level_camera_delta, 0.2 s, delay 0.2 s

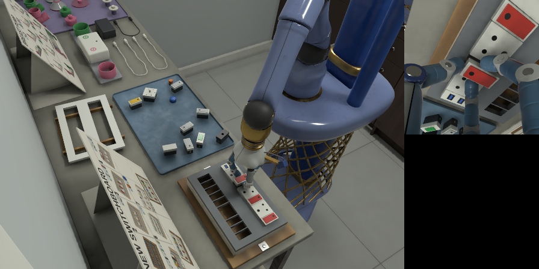R 163 851 612, 0 100 -1, -85 0 -53, 23, tips 0 -18 145, 18 10 146, -17 10 146. Base. Camera 927, 3 74 67, 100 -5 0

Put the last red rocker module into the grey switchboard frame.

R500499500500500500508t500496500i503502500m497502500 B500500500
